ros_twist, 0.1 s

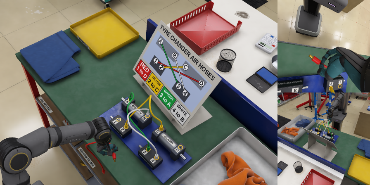R 469 74 95, 59 -32 -74, -54 52 -66, 0, tips 16 30 91, 18 45 93, 6 38 53. Base. Camera 119 -443 1315, 41 45 -80, 77 -63 4

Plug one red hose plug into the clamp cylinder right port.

twist: {linear: {x: 0.000, y: 0.000, z: 0.000}, angular: {x: 0.00, y: 0.00, z: 0.00}}
gripper: {position: 0.000}
thumb: {thumb_x: 0.000, thumb_y: 0.000, thumb_z: 0.000}
index: {index_x: 0.000, index_y: 0.000, index_z: 0.000}
middle: {middle_x: 0.000, middle_y: 0.000, middle_z: 0.000}
cmd_vel: {linear: {x: 0.000, y: 0.000}, angular: {z: 0.00}}
